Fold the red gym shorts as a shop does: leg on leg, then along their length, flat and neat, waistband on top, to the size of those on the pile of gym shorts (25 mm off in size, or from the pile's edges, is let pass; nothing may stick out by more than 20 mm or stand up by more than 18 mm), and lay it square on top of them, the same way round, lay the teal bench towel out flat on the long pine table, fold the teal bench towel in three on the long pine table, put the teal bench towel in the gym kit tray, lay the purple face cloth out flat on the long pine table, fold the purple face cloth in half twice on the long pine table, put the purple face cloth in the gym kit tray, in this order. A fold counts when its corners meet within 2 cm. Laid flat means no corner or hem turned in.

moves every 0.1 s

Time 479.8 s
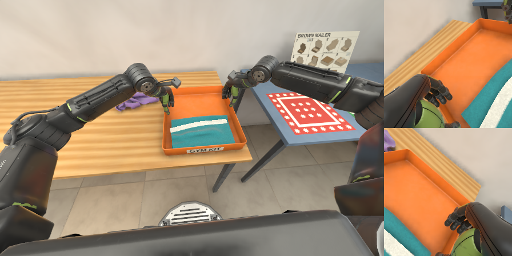C552 R538605372491599493473504596050t514514624i521579625m504580625r487580622l472582610e605549298 L474604358510599492488493401040t515481625i521426625m504426625r487425621l472423610e402569296 E495552

R482516502504510497500 L519511501502491504500
R487522500503506499500 L514515501502493503500
R491530498 L510522500
R494535498501501499500 L507528499
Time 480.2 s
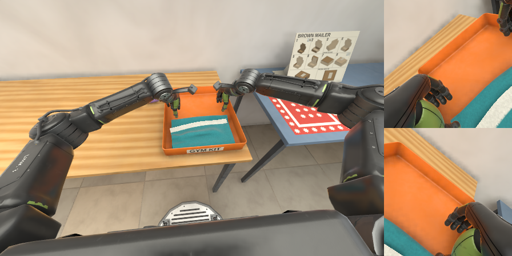C552 R532614373493600499482500598051t514514624i521580625m504580625r487581622l472582610e600553302 L481611359507600495498495400040t515481625i521426625m504426625r487425621l472423610e409572299 E495552

R497533499 L503527499
R499526499e495510503 L500522499e502508498
R500514499 L499512499
hold
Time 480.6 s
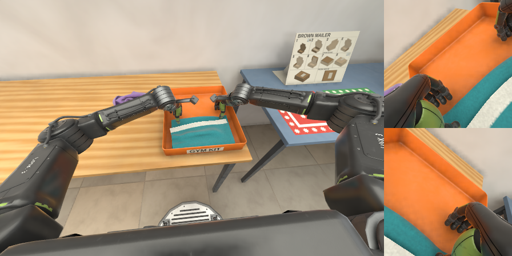C552 R531626373493600499483500599051t515514624i521580625m504580625r487581622l472582610e599558303 L482621358507600495498495400039t515481625i521426625m504426625r487425621l472423610e410576298 E495552

hold
Rt501500500
R500499498
R500499494
